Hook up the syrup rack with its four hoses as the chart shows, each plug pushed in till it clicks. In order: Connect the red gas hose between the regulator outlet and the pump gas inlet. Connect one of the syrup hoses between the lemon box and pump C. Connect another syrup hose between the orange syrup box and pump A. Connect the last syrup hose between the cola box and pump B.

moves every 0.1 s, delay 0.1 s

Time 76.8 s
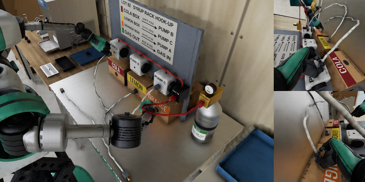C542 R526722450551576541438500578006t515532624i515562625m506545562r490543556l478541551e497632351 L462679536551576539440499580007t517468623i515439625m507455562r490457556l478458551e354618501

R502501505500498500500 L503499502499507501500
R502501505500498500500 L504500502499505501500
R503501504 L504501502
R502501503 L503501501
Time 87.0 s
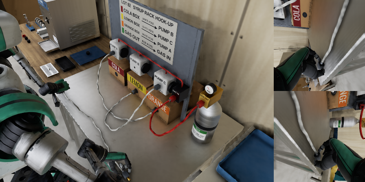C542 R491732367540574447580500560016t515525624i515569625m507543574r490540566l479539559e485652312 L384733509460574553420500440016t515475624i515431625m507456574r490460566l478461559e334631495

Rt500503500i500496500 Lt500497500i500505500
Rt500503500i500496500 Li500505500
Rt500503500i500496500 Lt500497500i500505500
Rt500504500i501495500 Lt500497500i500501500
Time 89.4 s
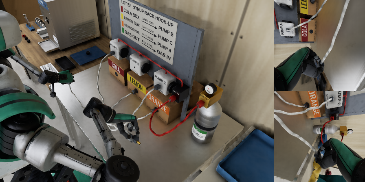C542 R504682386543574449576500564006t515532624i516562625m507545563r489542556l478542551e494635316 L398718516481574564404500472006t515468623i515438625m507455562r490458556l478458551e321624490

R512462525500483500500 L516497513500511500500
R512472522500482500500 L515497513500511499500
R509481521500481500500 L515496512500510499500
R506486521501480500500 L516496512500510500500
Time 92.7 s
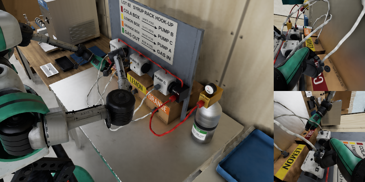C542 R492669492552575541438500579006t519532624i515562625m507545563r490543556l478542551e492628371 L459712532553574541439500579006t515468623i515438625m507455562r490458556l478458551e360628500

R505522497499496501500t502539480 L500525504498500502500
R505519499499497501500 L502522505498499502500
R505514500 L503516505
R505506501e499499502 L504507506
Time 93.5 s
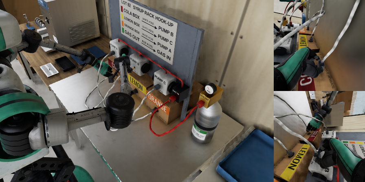C542 R495678492550576542435500576006t517532624i515562625m507545563r490543556l478542551e491631371 L461723535550577540438500579006t515468623i515438625m507455562r490458556l478458551e369636498

hold
hold
hold
hold
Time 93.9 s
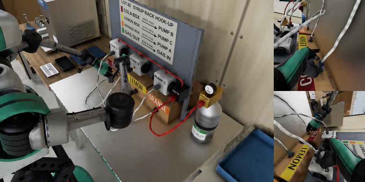C542 R495678492550576542435500576006t515532624i516562625m507545563r490543556l478542551e491631371 L461723535550577540438500579006t515468623i515438625m507455562r490458556l478458551e369636498

hold
hold
R499499500
hold
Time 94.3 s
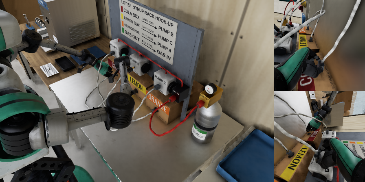C542 R495678492550576542435500576006t514533623i516562625m507545563r490543556l478542551e491631371 L461723535550577540438500579006t515468623i515438625m507455562r490458556l478458551e369636498

hold
hold
R500500503499503502500
R501501506498507503500t507539480i508460476
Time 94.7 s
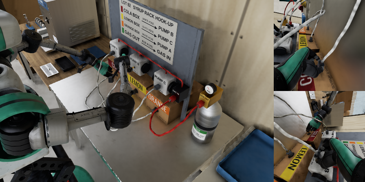C542 R495678492550577541436500577006t513533623i516562625m507545563r490543556l478542551e491631372 L461723535550577540438500578006t515468623i515438625m507455562r490458556l478458551e369636498

R501501505 L502500500
R501501503 L504500501
R502501502500501500500 L505500500
R502501502 L505500500
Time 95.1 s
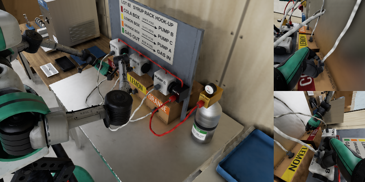C542 R495679494550578537440500580006t513533623i516562625m507545563r490543556l478542551e489631374 L463723536550577540438500579006t515468623i515438625m507455562r490458556l478458551e370636498

R503501501 L504500500
R503500501t508539480 L503500501
R502500501 L502500501
R502500502 L502499501
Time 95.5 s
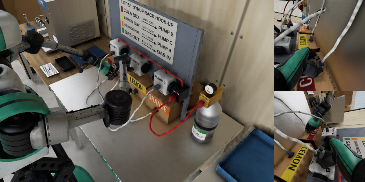C542 R496679495550578537441500580006t514532623i516562625m507545563r490543556l478542551e489632375 L464723536550577540438500578006t515468623i515438625m507455562r490458556l478458551e372637497

R503499502 L502499502
R503499501 L503499503
R503500501
R503500501
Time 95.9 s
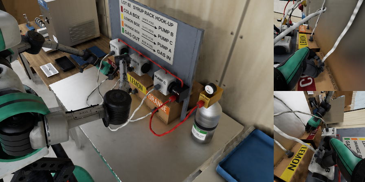C542 R497679495550578537440500580006t515532624i516562625m507545563r490543556l478542551e489632375 L464723536550577539438500579006t516468623i515438625m507455562r490458556l478458551e373637497

hold
hold
hold
Rt508539480i508460477
hold
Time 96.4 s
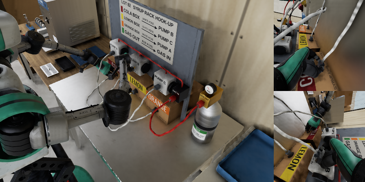C542 R497679495550578537440500580006t515532624i516562625m507545563r490543556l478542551e489632376 L464723536550577539438500579006t516468623i515438625m507455562r490458556l478458551e373637497

L502500503
R505501503 L504500505
R508501504 L506500507
R511501505 L507500508
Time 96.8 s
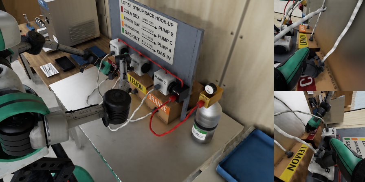C542 R497679496550578538440500580006t516532624i516562625m507545563r490543556l478542551e488632376 L465723537550577539438500579006t516468623i516438625m507455562r490458556l478458551e374638497

R512501505 L507500509
R513502505 L508500510
R515503505 L509500511t505463481r500499500
R515504505 L509500512
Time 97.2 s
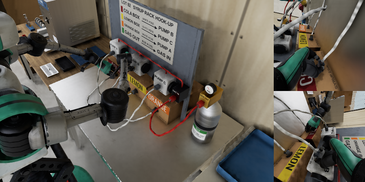C542 R498678497550578538439500580006t519532624i516562625m507545563r490543556l478542551e487632378 L466723538551577539439500579006t517467623i516437625m507455562r490457556l478458551e378639495

R516504505t502540479 L508501511
Lt503462480i508541476
hold
R510504502 L504501507
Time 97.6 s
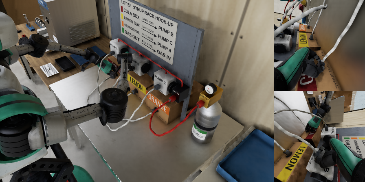C542 R498678497549578538439500579006t520532624i516562625m507545563r490543556l478542551e487632379 L467723539551577538439500579006t518467623i516437625m507455562r490457556l478458551e379640495

R506503500 L501501503
R503502499 L499501500
R501502499 L498500498
hold
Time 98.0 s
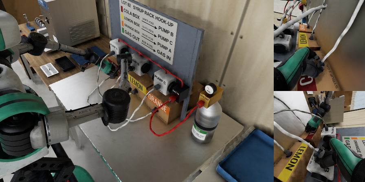C542 R498678497550578538440500580006t518532624i516562625m507545563r490543556l478542551e488632377 L466723538551577539438500579006t516468623i516438625m507455562r490457556l478458551e375638497

R502501499
L500499499
hold
hold
R505501501 L501500500
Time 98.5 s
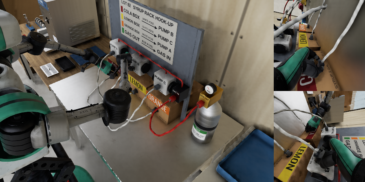C542 R498678497550578538440500580006t517532624i515562625m507545563r490543556l478542551e488632377 L466723538550577540438500579006t515468623i516438625m507455562r490457556l478458551e375638497

R509501502 L502500501
R511501502 L502500502t506462480
R513501503 L503500502
R515501503 L503500502
